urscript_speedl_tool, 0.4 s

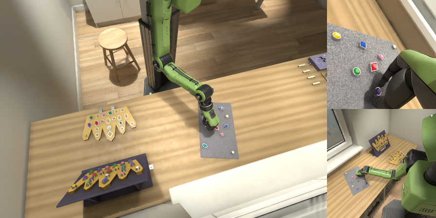R 244 860 294, -14 98 -14, 67 -1 -75, 11, tips 15 28 124, 16 66 125, 6 43 74, -10 40 66. Base. Camera 882, 0 91 42, 100 0 0

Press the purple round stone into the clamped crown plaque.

speedl(in_tool([0.003, 0.001, 0.005, 0.01, 0.00, -0.01]), a=5)
rq_move(240)
set_thumb([-0.001, 0.000, 0.002])
set_index([0.000, -0.001, 0.002])
set_middle([0.000, 0.002, 0.002])
set_ring([0.000, 0.000, 0.004])
set_base([0.000, 0.000, 0.000])
